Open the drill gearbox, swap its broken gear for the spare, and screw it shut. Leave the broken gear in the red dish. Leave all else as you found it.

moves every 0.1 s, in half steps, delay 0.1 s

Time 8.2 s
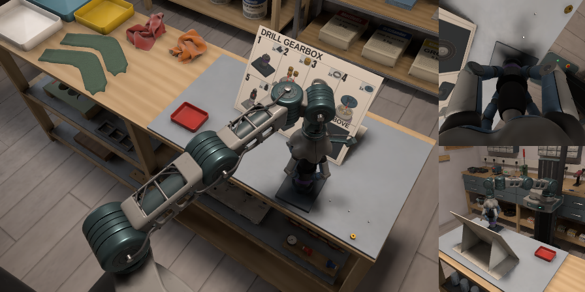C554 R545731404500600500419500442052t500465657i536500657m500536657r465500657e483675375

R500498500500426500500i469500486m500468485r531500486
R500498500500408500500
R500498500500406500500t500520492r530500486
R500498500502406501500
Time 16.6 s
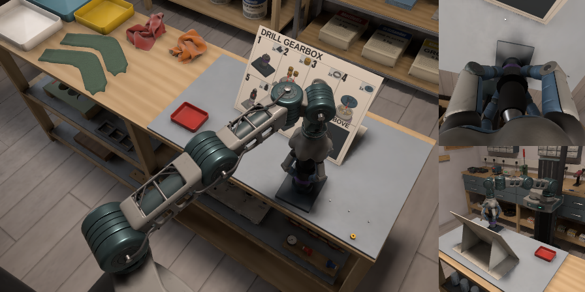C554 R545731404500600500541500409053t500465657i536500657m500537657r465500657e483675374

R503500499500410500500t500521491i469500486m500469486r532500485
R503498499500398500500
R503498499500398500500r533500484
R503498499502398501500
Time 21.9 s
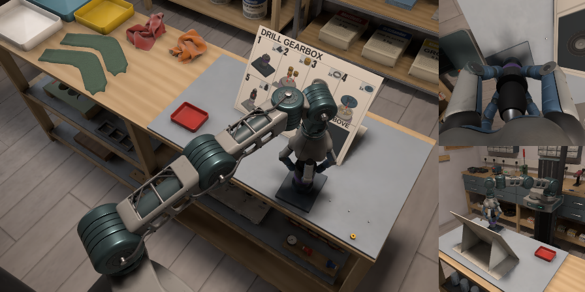C554 R545731404501600500600499496053t500464657i536500657m500536657r465500657e482674371

R501498498502410501500t500511496i481500493m500482493r518500493
R500498500502432501500t500501500i498500500m500498500r502500500
R500498500500458500500t500498500i502500500m500502500r498500500
R500500500500482500500t500496500i504500500m500504500r496500500e498502511
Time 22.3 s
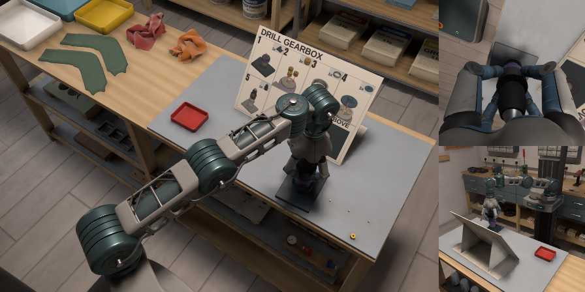C554 R545731404500600500582500557054t500464657i537500658m500537657r464500657e482674368

R500500500t500495500i505500500m500505500r494500500
Rt500495500i505500500m500505500
Rt500497500i503500500m500503500
R500500500500518500500
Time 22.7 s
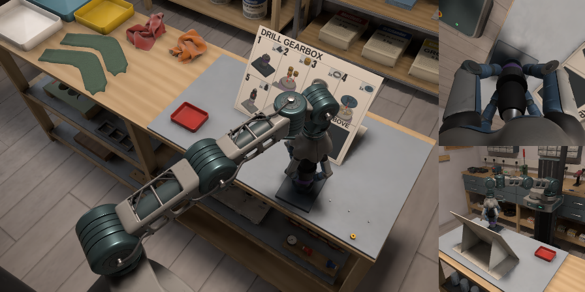C554 R545731404500600500577500564065t500458657i542500658m500542658r458500658e482675370

R500500500500556500500
R500500500500586500500
R500500500500596500500
R500500500499596502500
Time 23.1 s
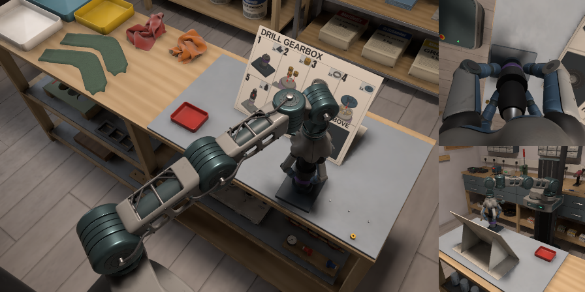C554 R545730404500600501595499532067t500457657i543500658m500543658r457500658e482675371

R500500500497596501500
R500500500498584499500t500510501i494500500m500495500r505500500
R500500500500564500500
R500500500500540500500t500505500i494500500m500495500r505500500
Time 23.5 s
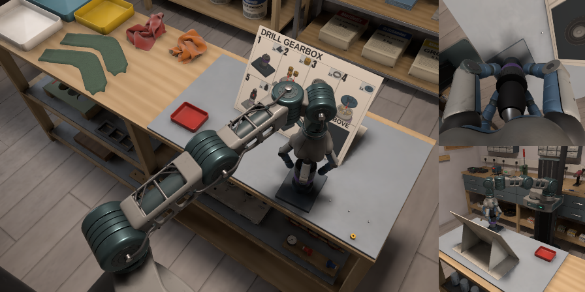C554 R545730404500600500593500464064t500459657i542500658m500542658r458500658e483674375

R503500499498518499500t500500499i494500500m500495500r505500500
Ri499500500m500495500r505500500
Rt500507498i494500498m500495498r505500498
Rt500515496i483500494m500484494r516500494
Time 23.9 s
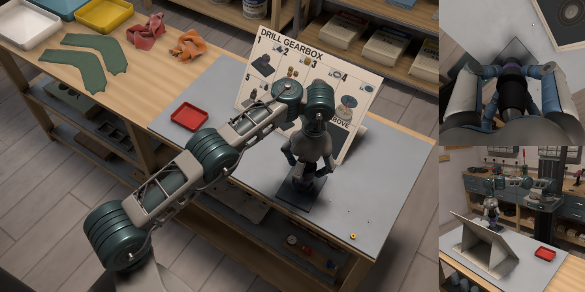C554 R545730404500600500585500447057t500462658i538500658m500537658r463500658e483674376

R500500500500482500500t500521493i472500488m500474489r527500489
R501500498502444501500t500522491i469500486m500470487r530500487
R503500499502416501500i471500487m500472488r528500488
R503500499500406500500t500520492i472500488m500473488r527500488
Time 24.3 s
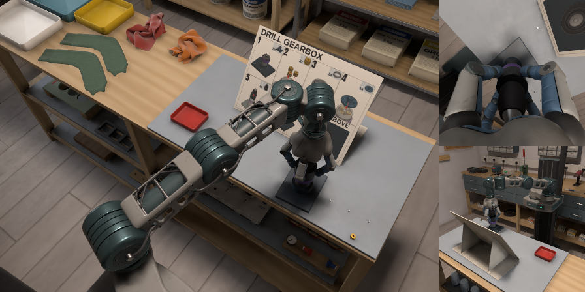C554 R545731404500600500593500464053t500465657i536500657m500536657r465500657e483674375

R502498501500406500500
R502498501500406500500
R502500501502404501500
R502500501502404501500
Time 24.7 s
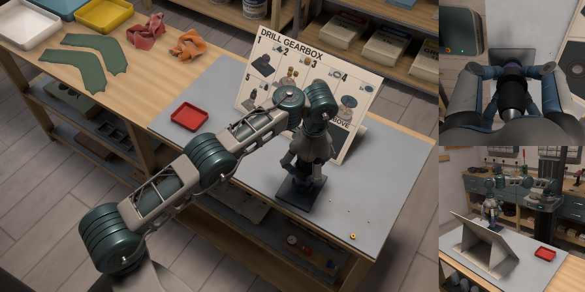C554 R545731404500600499597500523052t500465657i536500657m500536657r465500657e482673372

R502498501500414500500t500511497i484500495m500485495r515500495
R502498501500434500500t500501500i498500500m500499500r501500500
R502500501502460501500t500498500i502500500m500502500r498500500
R502500501502482501500t500496500i504500500m500504500r496500500e499526506
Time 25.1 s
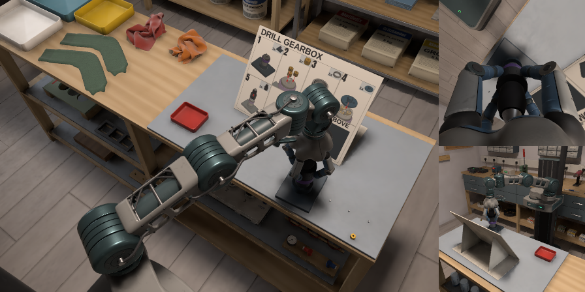C554 R545730404500600500559500581054t500464658i537500658m500537657r464500657e482671369

Rt500494500i506500500m500506500r494500500
R499502502500500500500t500494499i505500499
Rt500497500i503500500m500503500
hold
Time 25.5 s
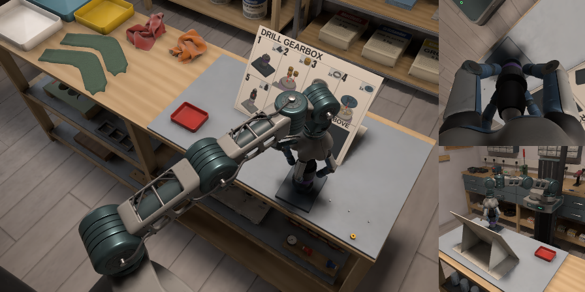C554 R545730404500600500552500585066t500458658i542500658m500542657r458500658e482675370

R500500500500522500500
R498500499500566500500
R498500499500600500500
R498500499500612500500
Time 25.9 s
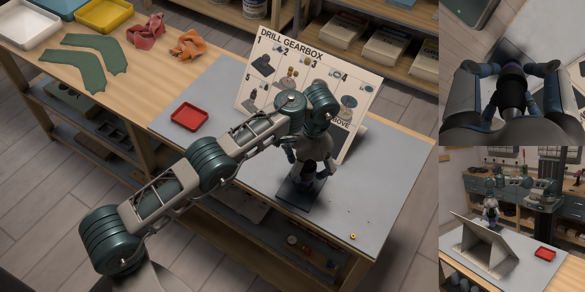C554 R545730404500600500570500572068t500457658i544500658m500543657r457500658e482675371

R500500500498602499500t500506500i489500500m500490500r505500500
R500500500498578499500
R500500500500548500500t500506500i494500500m500495500r505500500
R499500497500522500500t500506500i500500499m500501500r505500500
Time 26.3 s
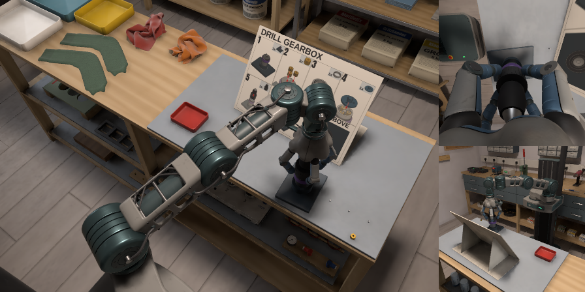C554 R545730404501600500600499506058t500461658i537500658m500537658r460500658e482674374

R499500497t500501500r505500500
Rt500504499i491500498m500492498r505500499
Rt500512495i477500492m500478492r517500493
R500500500500480500500t500520492i467500487m500468487r527500488
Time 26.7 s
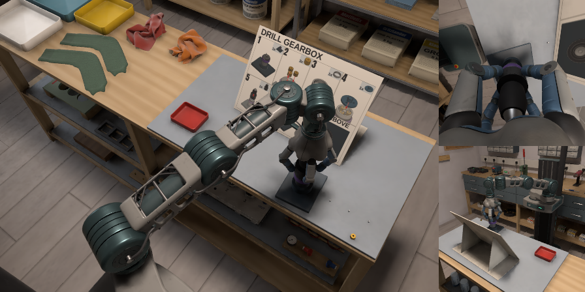C554 R545730404501600500600499496057t500463658i538500658m500539658r463500658e482674375

R501500498500444500500t500519492m500470487
R501500498500416500500t500517493i470500487m500471488r525500489
R501498498499406502500i472500488m501473489
R501498498499406502500m501473489
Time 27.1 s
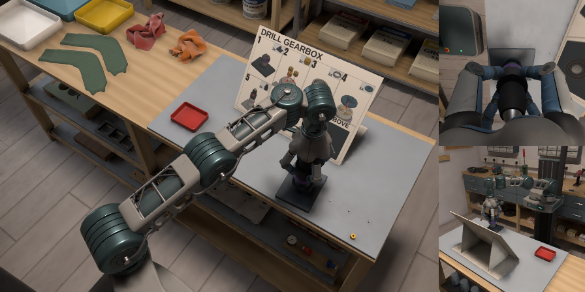C554 R545730404501600500595499532052t500465657i535500658m500536657r465500657e482674373

R503498499500406500500m501472488
R500498500502406501500i471500488m501472488
R502500501500406500500
R502500501500416500500t500510497i483500494m501484494r514500495e499492502
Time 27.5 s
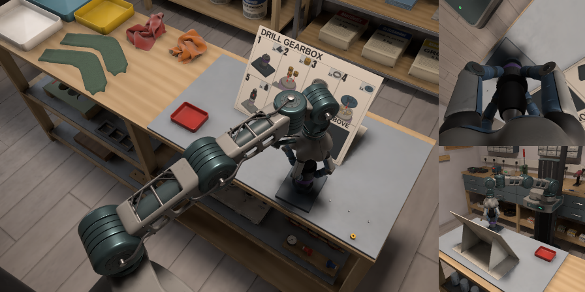C554 R545730404500600500559500581052t500465657i536500658m500536657r465500657e482675370

R502498501500436500500t500501500i498500500m500499500r501500500
R502500501500460500500t500498500i502500500m500502500r498500500
R500500500500482500500t500496500i504500500m500504500r496500500
Rt500494500i506500500m500506500r494500500
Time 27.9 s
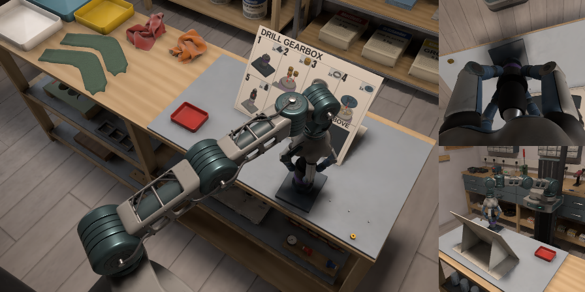C554 R545730404500600500505500600056t500463657i538500658m500538658r463500657e483676369

Rt500494500i506500499r494500500
Rt500497500i503500499m500503500r496500500
R500500500500518500500
R500500500500552500500
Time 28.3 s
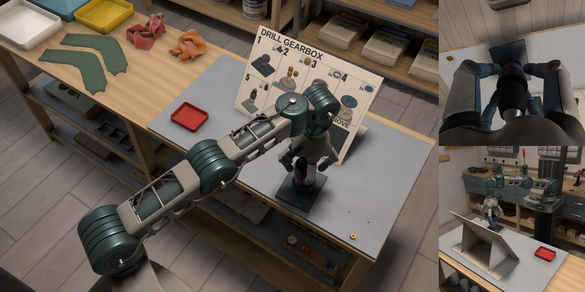C554 R545730404500600500503500600067t500457657i543500657m500543658r457500657e483676369

R500500500500578500500
R500500500500588500500
R500500500498590499500
R500500500498590499500
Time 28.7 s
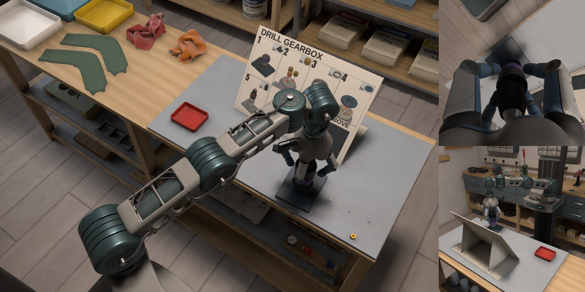C554 R545730404500600501551499586067t500457657i543500657m500543658r457500657e482676371

R500500500500578500500t500510500i490500500m500495500r510500500
R500500500500560500500
R500500500500538500500t500505500i496500500m500495500r505500500
Rt500499500i501500500m500495500
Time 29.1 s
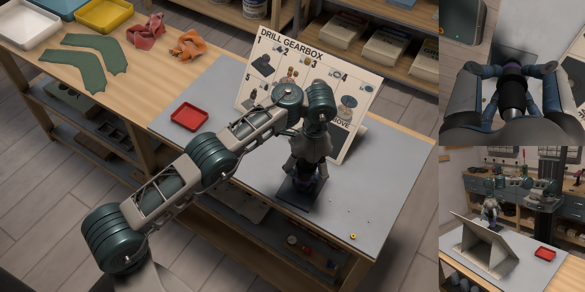C554 R545730404500600500590500544058t500463658i538500657m500540658r463500658e483675374

Rm500495500
Rt500510497i487500496m500489496r513500496
Rt500520493i473500490m500477491r526500490
R500500500500478500500t500526488i464500483m500466483r536500482
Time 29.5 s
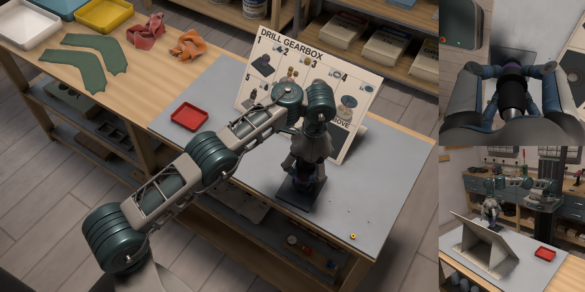C554 R545730404500600500593500538055t500463658i537500657m500537657r464500657e483675374

R500498500500434500500t500524490i466500485m500468485r534500484
R500498500500400500500i468500485
R500498500500388500500t500522491
R500498500500398500500t500513495i481500493m500482493r519500493
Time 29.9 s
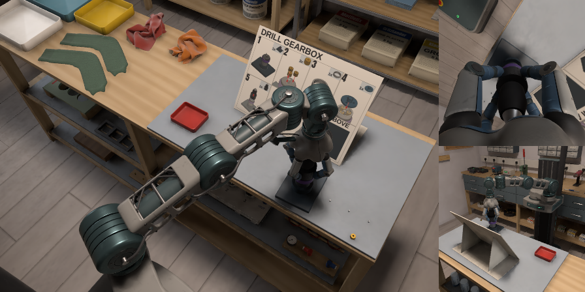C554 R545730404500600500560500580053t500465657i536500657m500536657r465500657e482675372

R500498500500422500500t500501500i498500500m500498500r502500500
R500498500500452500500t500498500i502500500m500502500r498500500
R500498500500480500500t500496500i504500500m500504500r496500500
Rt500495500i505500500m500505500r495500500
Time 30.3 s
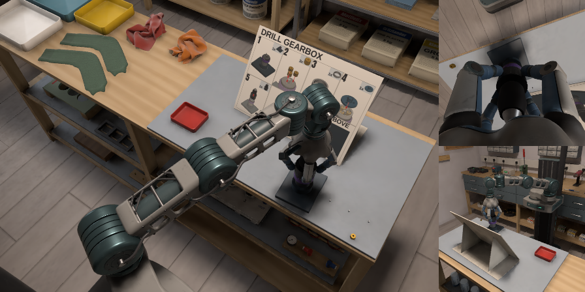C554 R545730404500600500514500599057t500462657i538500657m500538658r462500658e482674370

R501500498500500500500t500495500i505500500m500505500r495500500
Rt500497500i503500500m500503500
hold
R500500500500522500500
